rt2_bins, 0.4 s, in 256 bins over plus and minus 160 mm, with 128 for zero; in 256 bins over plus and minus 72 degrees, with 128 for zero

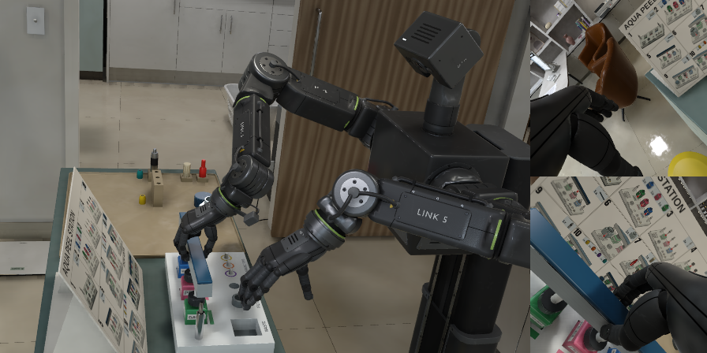R 527 -3 158, 0 -12 -99, 100 0 0, 22, tips 12 20 104, 20 55 105, 6 55 106, -8 36 47, -18 36 43. L 453 344 289, 0 0 -100, -100 0 0, 81, tips 13 10 103, 18 -89 104, 3 -90 105, -11 -90 102, -24 -88 86. Base. Camera 709 1143 836, -24 -89 -39, -97 21 11

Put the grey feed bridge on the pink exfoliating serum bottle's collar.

0 128 128 124 124 127 127 231 128 128 128 128 128 128 128 128 128 128 128 128 128 128 128 128 128 128 128 128 128 0 128 128 128 128 128 128 128 128 128 128 128 128 128 128 128 128 128 128
